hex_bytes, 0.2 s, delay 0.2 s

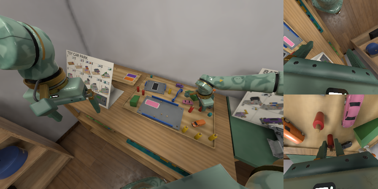R 384 491 353, 35 94 -1, 0 1 100, 25. L -209 269 170, 1 100 0, -97 1 -26, 110. Base. Head -15 47. Camera 532, 0 73 69, 100 0 0

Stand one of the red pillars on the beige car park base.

7F080F7C2800800800FFF800800800800800800000800800800800800
